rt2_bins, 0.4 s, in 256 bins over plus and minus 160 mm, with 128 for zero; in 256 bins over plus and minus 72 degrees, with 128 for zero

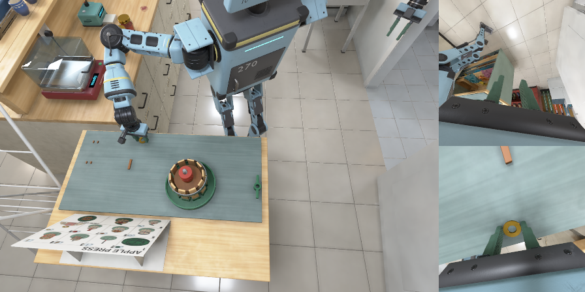R 70 -603 22, 0 0 -100, -58 -81 0, 37. L 234 641 248, 20 -44 -87, 92 38 2, 34. Base. Camera 765 -473 1051, -43 16 -89, 44 90 -4

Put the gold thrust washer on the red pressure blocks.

0 128 128 137 128 128 128 254 128 128 128 128 128 128 177 128 128 128
